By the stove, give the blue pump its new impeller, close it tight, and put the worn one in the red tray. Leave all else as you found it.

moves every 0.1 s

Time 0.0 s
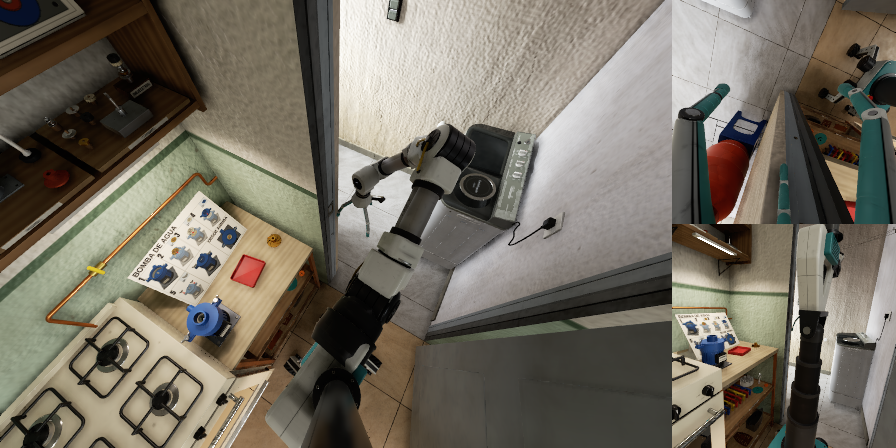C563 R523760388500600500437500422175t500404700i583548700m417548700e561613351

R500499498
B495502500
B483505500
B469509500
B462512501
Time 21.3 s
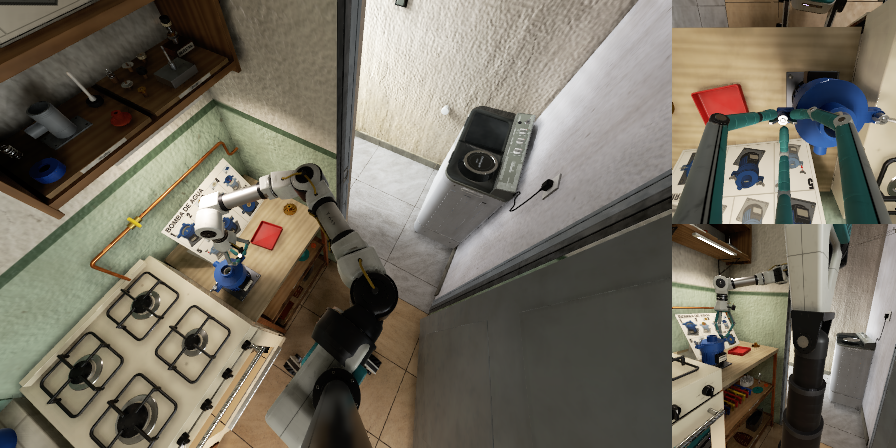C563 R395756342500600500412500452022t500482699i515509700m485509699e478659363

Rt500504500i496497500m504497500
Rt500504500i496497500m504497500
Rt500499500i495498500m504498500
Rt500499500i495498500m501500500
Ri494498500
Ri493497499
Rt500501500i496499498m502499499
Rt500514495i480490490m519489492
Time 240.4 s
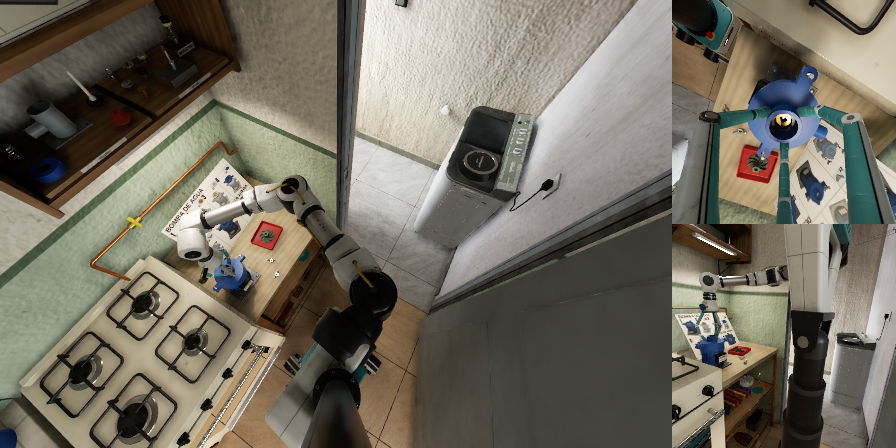C563 R385757324500600500416500554045t500472698i523514699m474516699e466665356

hold
R500502499
R500503499
R500504499
R501505499
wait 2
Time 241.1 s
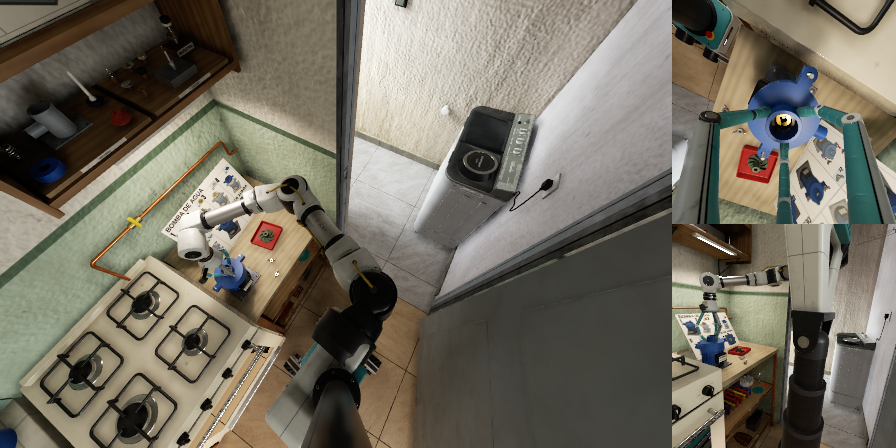C563 R385757325499600501416499554044t500472698i523514699m474516699e466665356

hold
R501503499
R501502499
R501500499
Rt500520494i474486491m526483491
R501499499t500507499i491495498m509494498
Rt500499500i501500500m499500500
Rt500499500i501500500m499501500
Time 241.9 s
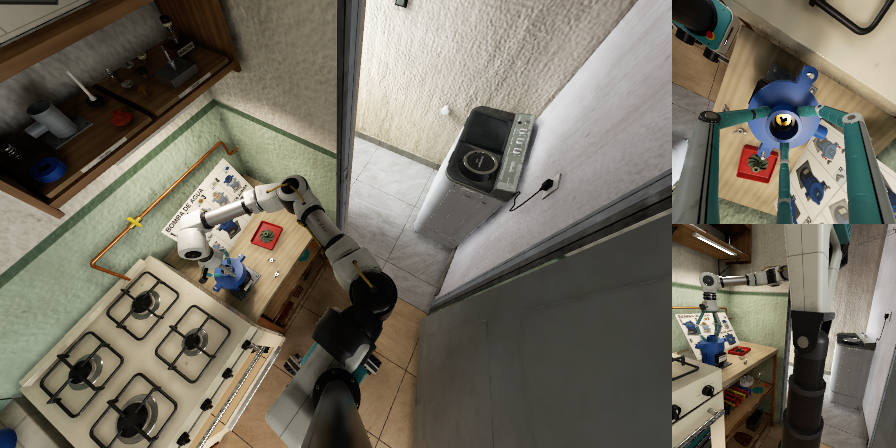C563 R385757325500600500416500554049t500470698i525515699m472517699e466665356

R501500499t500498500i501501500m499501500
Rt500498500i501501500m499501500
Rt500494500i506503500m495502500
Rt500491500i511506500m490505500
Rt500492501i509505500m489505500
Rt500495501i507503500m491504500
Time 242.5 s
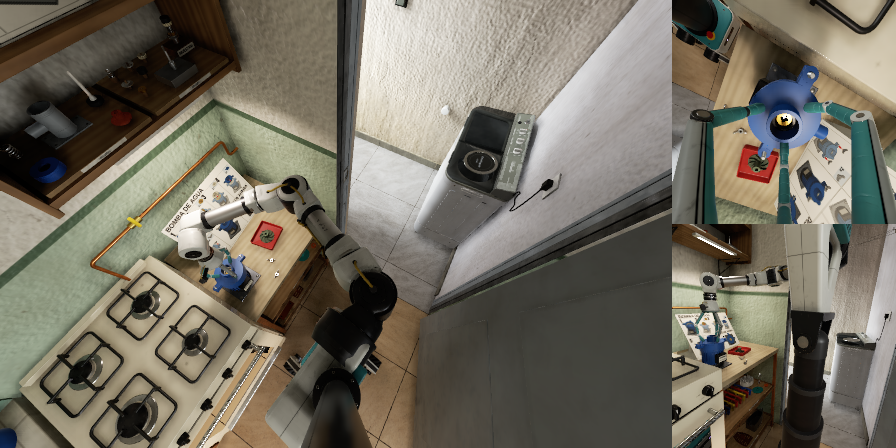C563 R386757325500600500416500554070t500460699i535521699m462522699e466665356

Ri504501501
Ri501500500m499500500
Rm501499500
Ri499499500m504498500
Rm501500500
Rt500505500i493496500m506497500
Rt500499500i499500500m502499500
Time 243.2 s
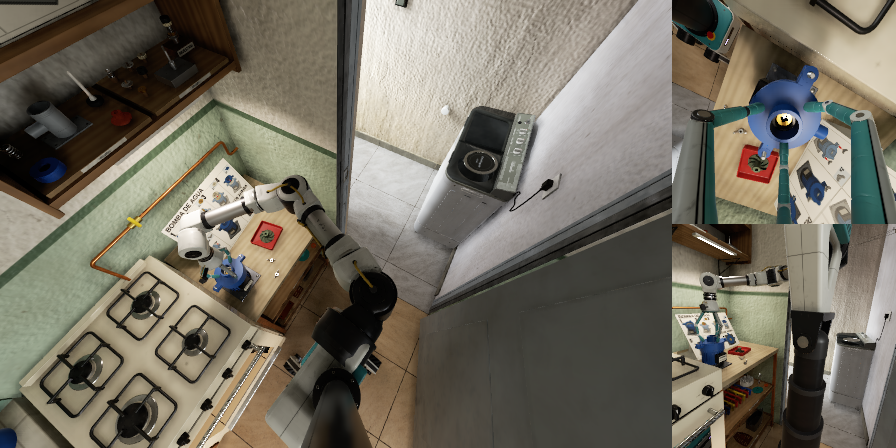C563 R386757325500600500416500554067t500461699i534519699m464521699e466665356

R500497498
R500494498t500496500
R500489499
R500484499t500500501
R500481499t500501500
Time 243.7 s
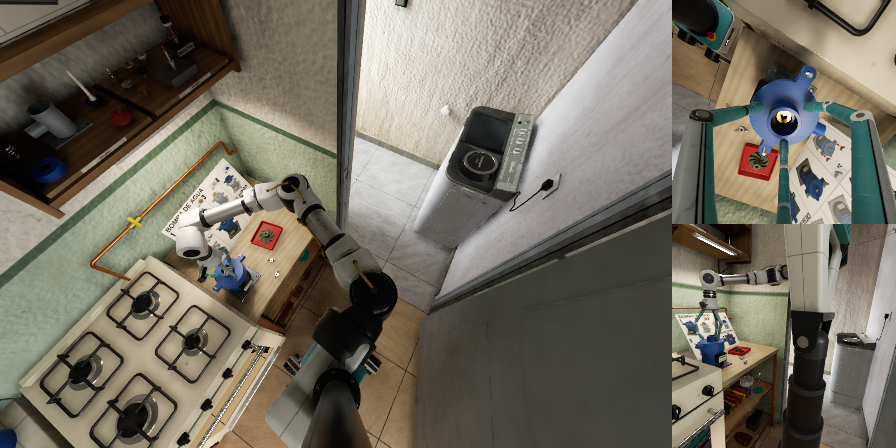C563 R385753325500600500416500554070t500458700i535521699m464521699e467663356

R500480499
R500482499
R500484499
R500488498
hold
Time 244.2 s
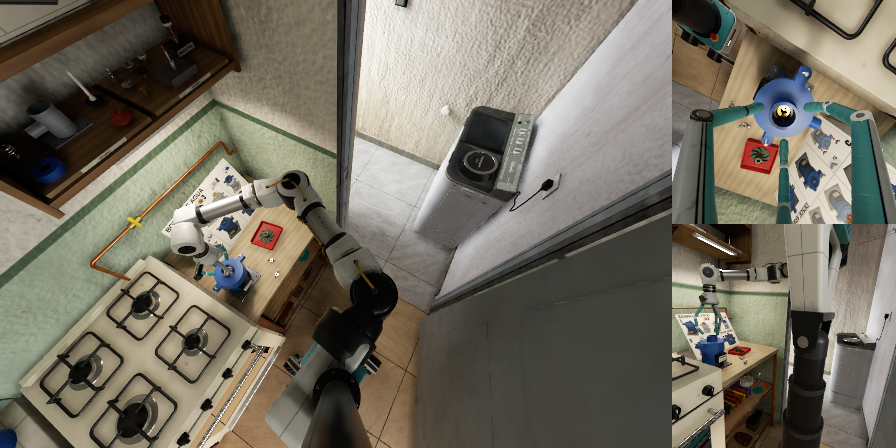C563 R385747325500600500416500554070t500459699i535521699m464521699e467660357

hold
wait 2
R504497502500499500500t500501500i499499500m501500500
R509496505500498500500t500507499i492495499m508495499
R516494511500497500500t500502500i499499500m501499500
R522494515500497500500t500505500i496498500m504498500
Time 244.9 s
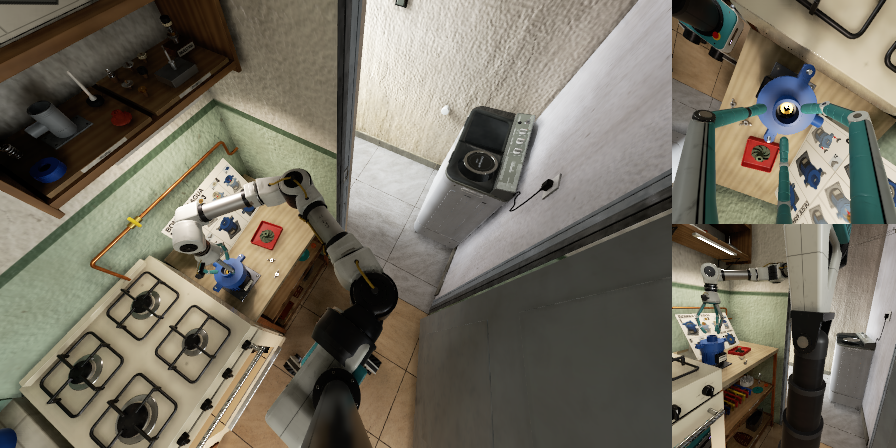C563 R388746326500600500415500553059t500464699i531518699m469518699e470659359

R528494519500497500500t500500501i500500501m500500501
R533495522500497500500t500507499i490495499m510495499
R536497524t500502500i499499500m501499500
R538499526500497499500t500505500i496498500m504498500
R540503527500497499500t500504501i497498501m503498501e542497516
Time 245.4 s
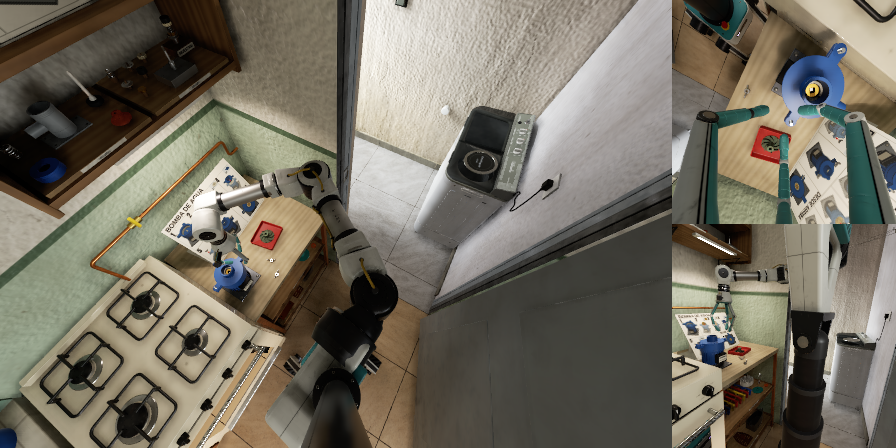C563 R401745336499600500413499549051t500468699i527516699m472516699e484658365

R541508528500497499500i497498500m503498500
R540513527500497500500t500505500i496498500m504498500
R537517524t500505500i496498500m504498500
R530520519
R522522514501499499500t500506499i494496499m506496499
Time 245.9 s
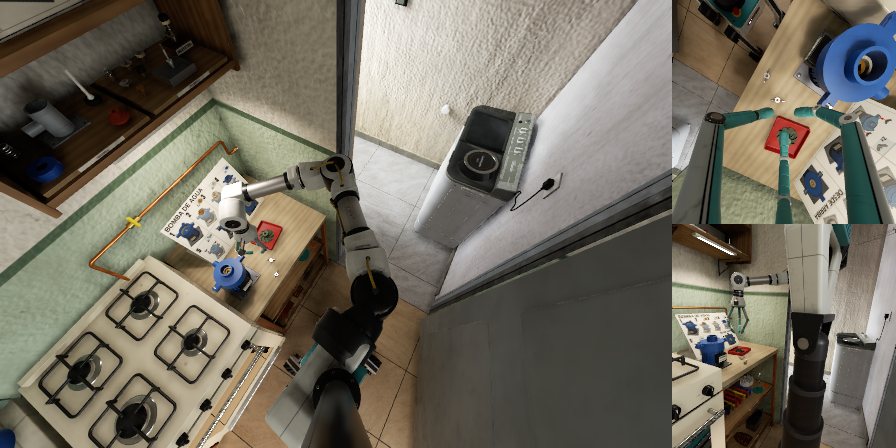C563 R416749346499600500411499546036t500476700i521512699m479513699e500658370

R513528509t500512497i486492496m514492496
R507535505t500499500i501500500m500500501
R503542502m495503502
R501545501500500500500
R500545499i503502501
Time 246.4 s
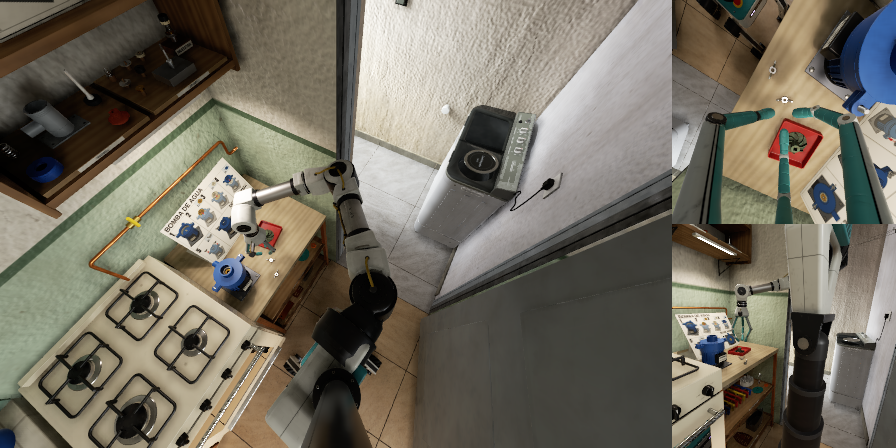C563 R420764349500600500411500545033t500477699i519511699m480512700e501665369

R499544499
R498539498
R498535498
R498527497
R499520497
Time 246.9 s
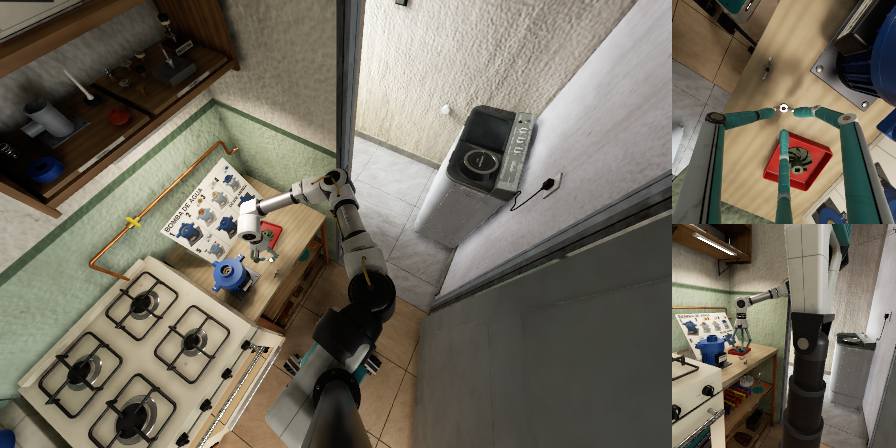C563 R419781349501600500411501545034t500477699i520512699m480512700e498673368

hold
R500504498
hold
hold
hold
R500501499t500501500i499500500m501500500e500499500
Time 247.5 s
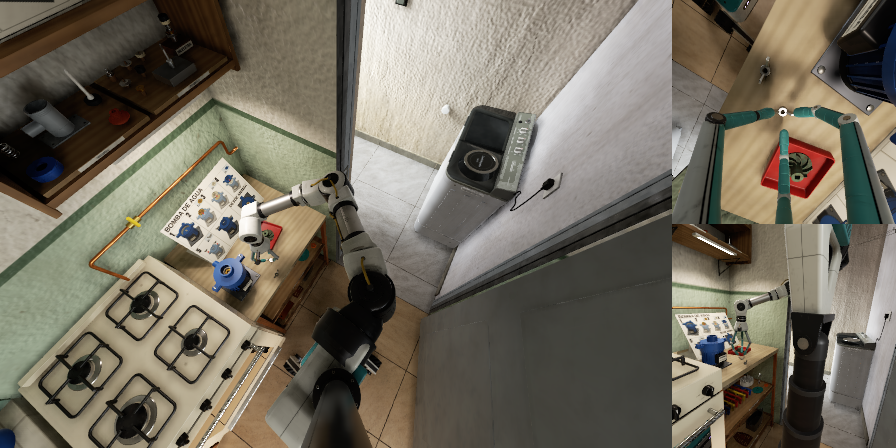C563 R419784349500600500411500545034t500477699i520512699m480512700e498674367

R500504499500501500500
R500507499500502500500
R501509498
R501511498500502500500
R501511498
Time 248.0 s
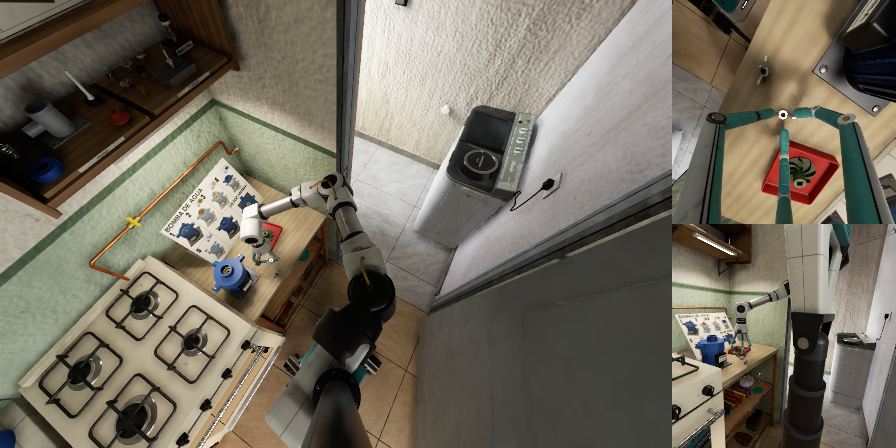C563 R419788349500600500412500547033t500478699i519512699m481512700e497676367

R500512498500502500500
R499511498
R500510498500502500500
R500508499
hold
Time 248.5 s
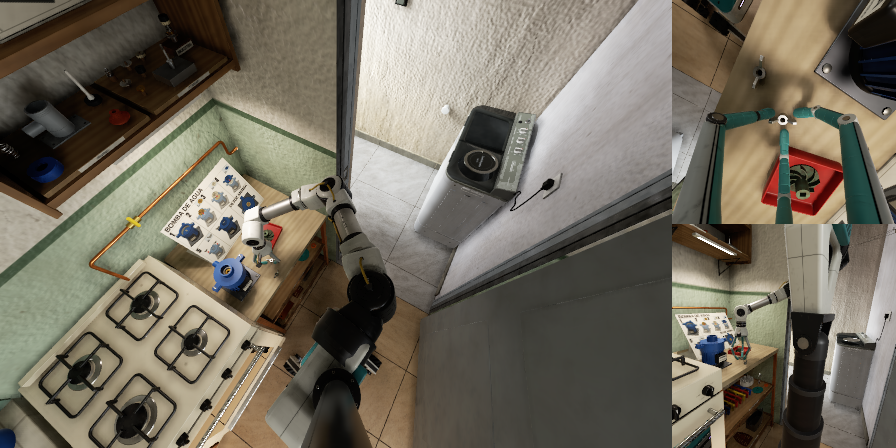C563 R419792349501600500413501549033t500478699i519512699m481512700e496678366

R500502499501501501500
hold
hold
R500499499500500500500
Rm499500500
Ri501500500
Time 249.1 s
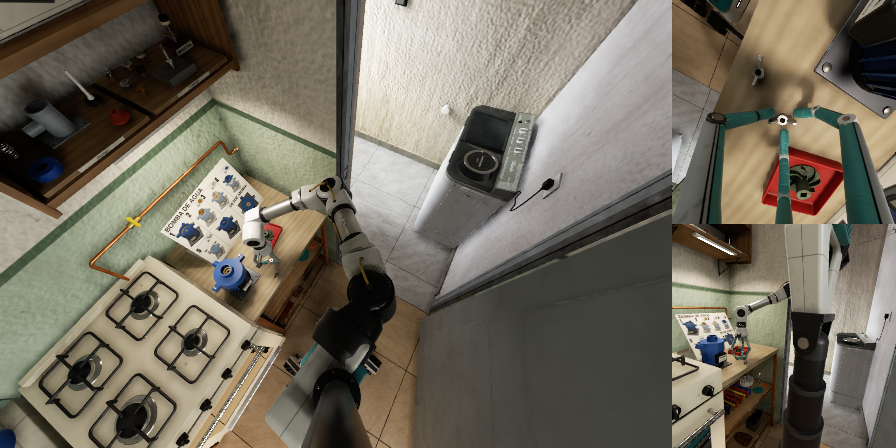C563 R419793349500600500413500550032t500478699i519512699m481511699e496678366

hold
Rt500505500i496497500m504498500
hold
Rt500505500
Rt500505500i496498500m504498500
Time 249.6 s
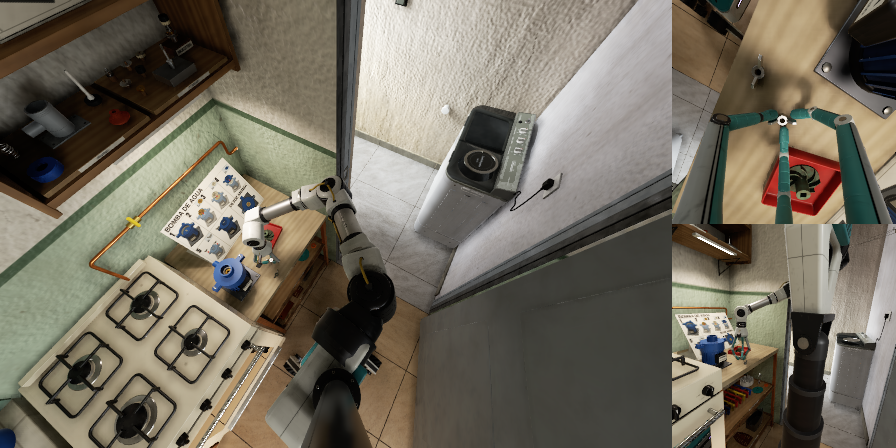C563 R419793349500600500413500550023t500483699i515509699m484509699e496678366

Rt500505500i496498500m504498500
Rt500505500i496498500m504498500
Rt500505500i496498500m504497500
Rt500501500i496498500m504497500
Rt500502499i497498499m503498499
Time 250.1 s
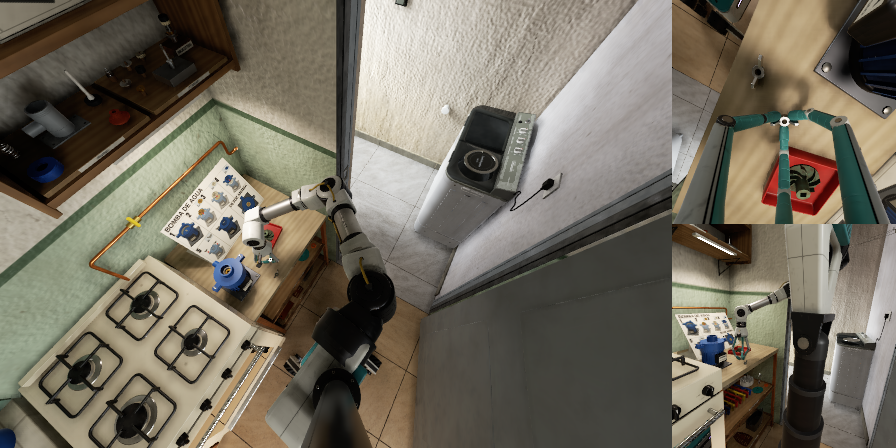C563 R419793349500600500413500550014t500487700i512507700m487507700e496678366

R501494499t500507497i492495496m509495496
R502488498t500512496i486492494m515492494
R501478499t500513495i485491493m516491493
R501471499t500512496i485492494
R501463499500498500500
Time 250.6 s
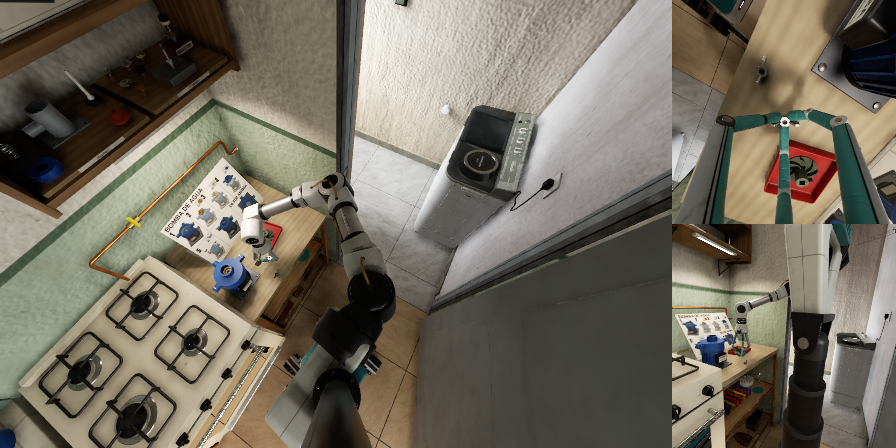C563 R419786349500600500413500550011t500490699i511506699m488507699e497676367

R501458499500495499500
R501455499500492499500t500510496
R500455498500491499500
R500455498500490500500
R500455499500491500500e508478504
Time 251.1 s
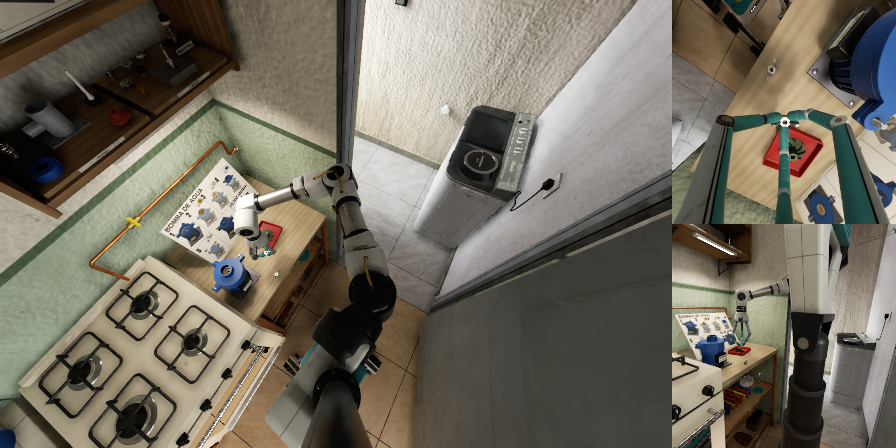C563 R419768349500600500408500540011t500490698i511506699m488507699e501668369

R500455499500490500500
R498455497500490500500
R490455494500490499500t500510497i484493494m516490493
R482456490500490499500
R475464487500490499500
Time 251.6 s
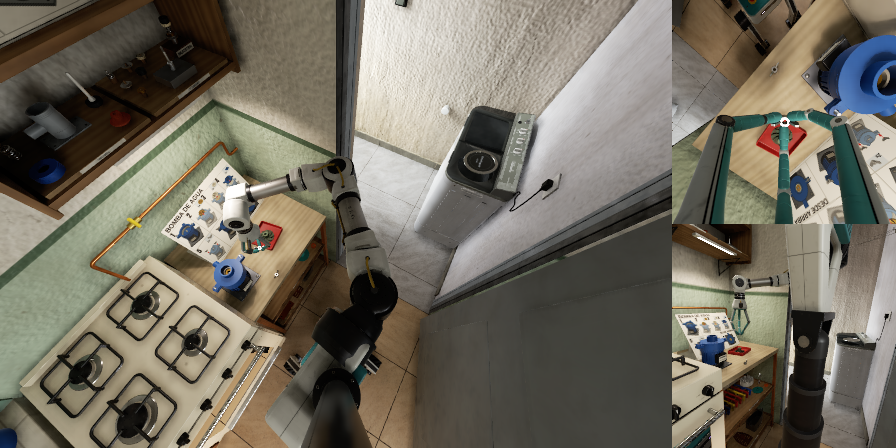C563 R415751348500600500404500526011t500490699i510506699m488507699e500660370

R470475487500491500500
R465485487500491500500
R459491487500491500500
R460495487500490500500
R465498488500491500500
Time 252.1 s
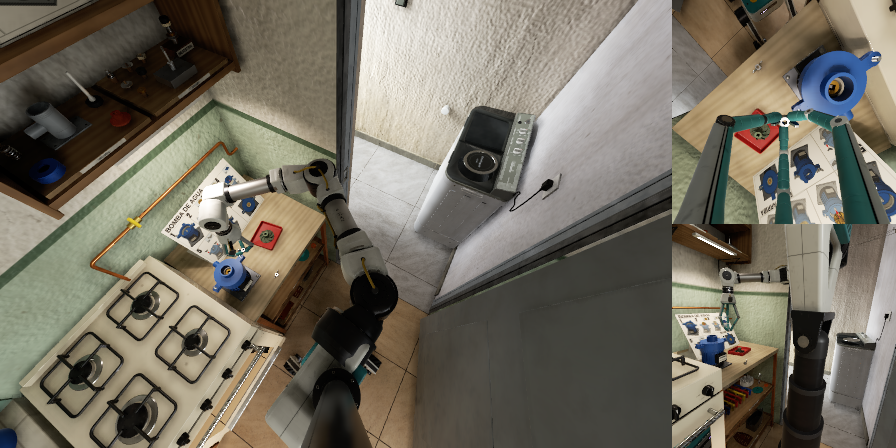C563 R401746343501600500401501513011t500490699i510506699m488506699e486658366

R476502491i485493494m517492493
R485505494501497501500
R492505497
hold
hold
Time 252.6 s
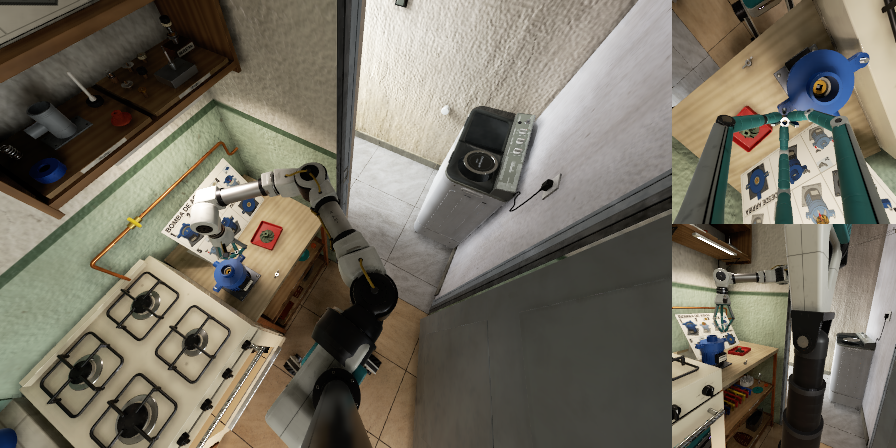C563 R395748342500600500400500509011t500490698i510506699m488507699e480660364

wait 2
R501501497
R501504497
R502506496
R502507496
R502507497
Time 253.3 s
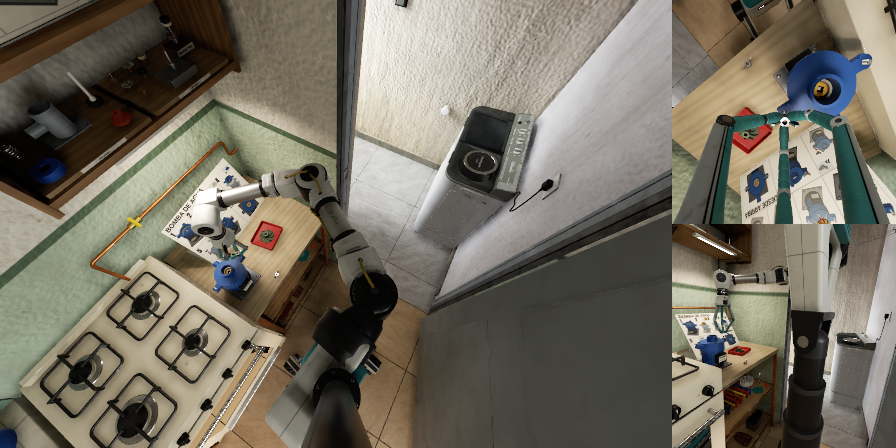C563 R396750341500600500400500509011t500490698i510506699m488507699e480661364

R501507498
R501506498
R500505498
R500503498t500509497m518492493
R500502498
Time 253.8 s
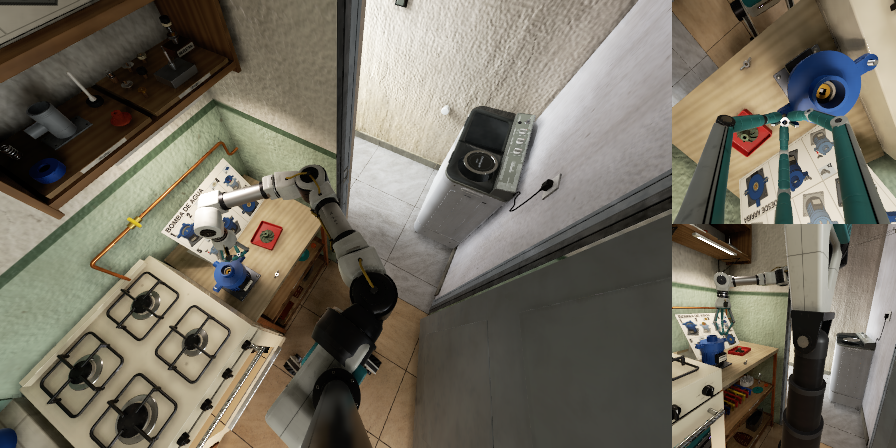C563 R396753341500600501400500509011t500490698i510506699m488507699e480662363

R501502498
R500502498
R500502498
R500502498
hold
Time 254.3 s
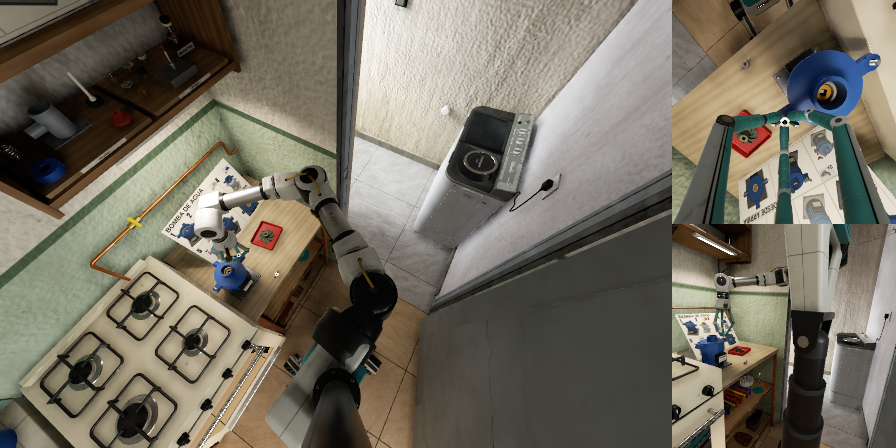C563 R396754341500600501400500509011t500490698i510506699m488507699e480663363

hold
hold
R500500499
R500501499
R500502499
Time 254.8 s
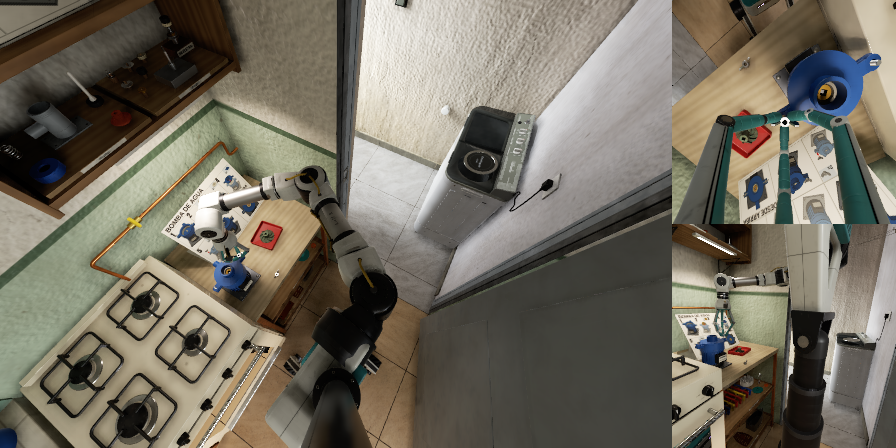C563 R396754341500600501400500509011t500490698i510506699m488507699e480663363

R501503499
R501503499
R501504499
hold
hold
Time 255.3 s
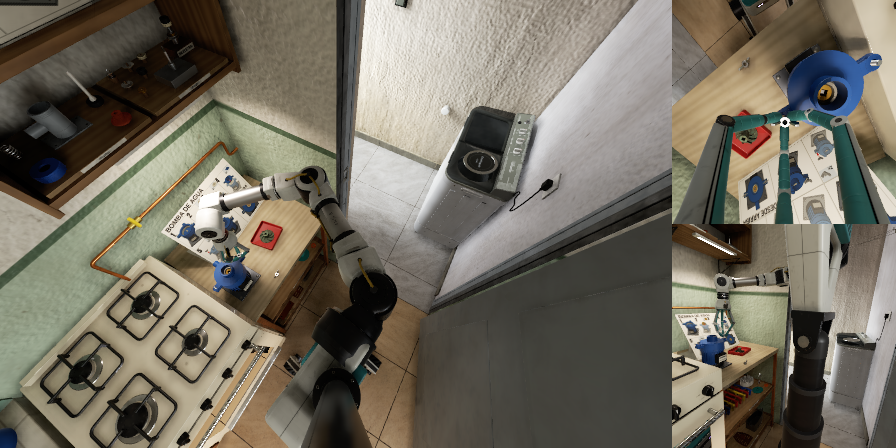C563 R395754341500600501400499509011t500490698i511506699m489507699e479663364

hold
R501501499
R500499499i484494494m517492493
R500497499
R500496499e500496501
